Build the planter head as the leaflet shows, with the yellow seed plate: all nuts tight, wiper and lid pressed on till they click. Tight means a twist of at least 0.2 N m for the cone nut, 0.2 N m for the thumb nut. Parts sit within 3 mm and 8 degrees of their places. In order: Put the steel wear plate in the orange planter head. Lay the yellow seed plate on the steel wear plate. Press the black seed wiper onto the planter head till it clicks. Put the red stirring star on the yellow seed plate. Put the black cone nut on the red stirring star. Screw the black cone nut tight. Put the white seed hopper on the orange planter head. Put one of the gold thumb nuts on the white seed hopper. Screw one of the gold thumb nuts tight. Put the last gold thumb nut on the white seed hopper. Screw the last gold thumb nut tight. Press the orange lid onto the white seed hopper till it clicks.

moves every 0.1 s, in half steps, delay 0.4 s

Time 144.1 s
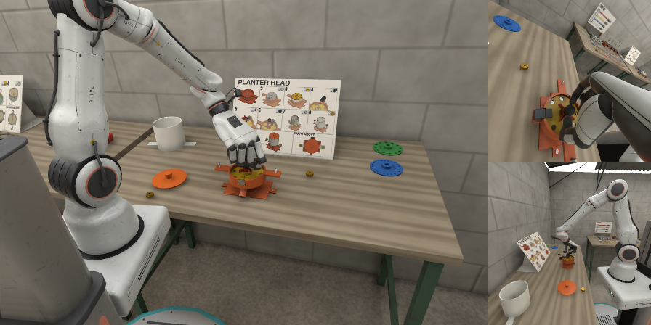C531 R491634465500600500566500425020t524537654i525596656m509562597r486557584l469557576e420505419

R501478503t500497500i500503500r500500503
R501486503t498492506i498508506r500500503l500500501
Rt495489515i497513516
Rt499489519i498512518
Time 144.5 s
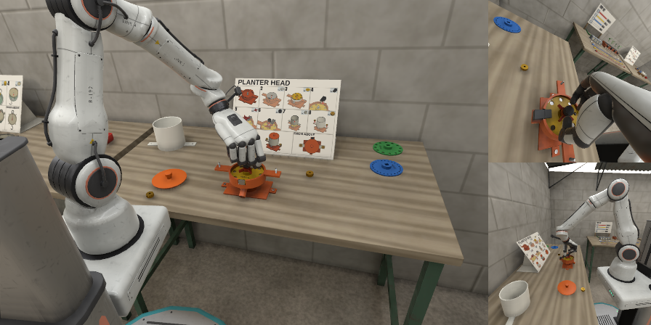C531 R491632465500600500566500425021t524537654i524596656m509562605r486557590l470555583e420504419

hold
R498498499t501497506
Rt499494502
Rt499494501
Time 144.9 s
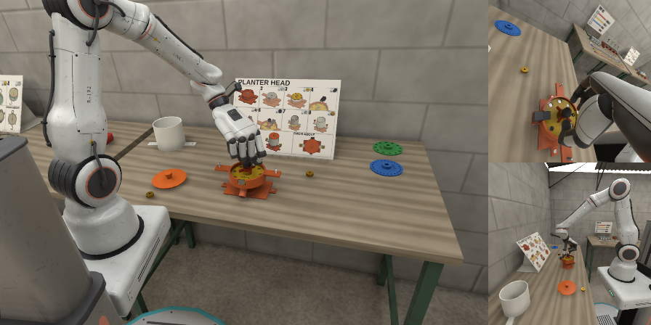C531 R492629466500600500566500425034t522529662i522605665m509562605r486557594l469556585e419504418

R499498502t501501499
R490498518t501503499
R478498533
R475500529
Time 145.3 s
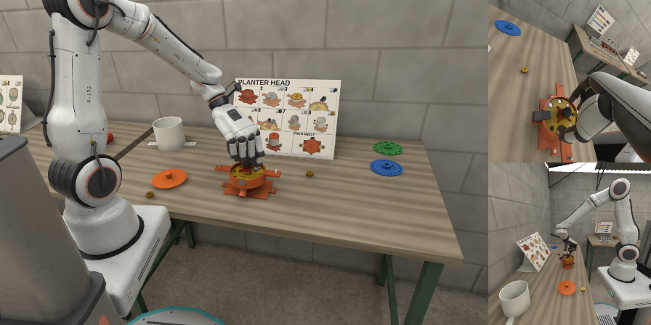C531 R491629466500600500566500425045t521521676i521612676m509562605r486557594l469556585e419504418

R479500512t499500500
R482500498
R479500495t500500501
R477498498t501500500i500493500
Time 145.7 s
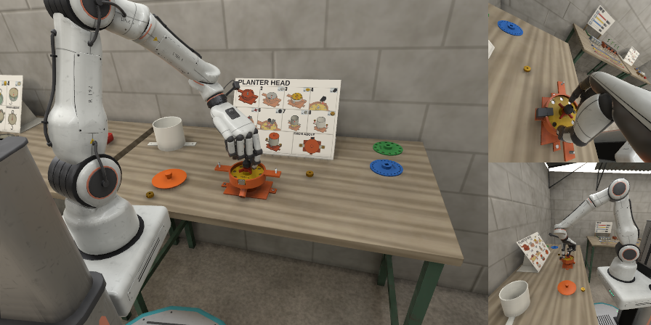C531 R489629469500600500566500425045t522521675i521612676m509562605r486557594l469556585e419505419

R476498502i500491500
R478500509t499500500i500488500
R484500516i501487499
R490498522502498501500i502487499
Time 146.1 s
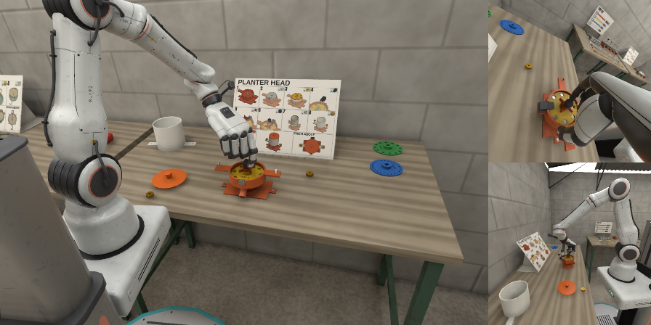C531 R486629471501600500566499425048t521521675i522618676m509562605r486557594l469556585e418504419

R498498525t499500500i503488499
R508498526i504490500
R514500520
R517500512i501503501
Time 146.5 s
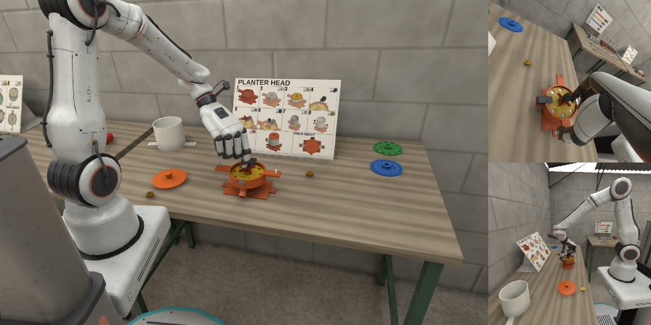C531 R481629471500600500565499424047t521521676i519616676m509562605r486557594l469556585e417504419

R519500507t501500500i501506501
R521500501i500508501
R521500495t501500500i499509501
R519500488i499511501
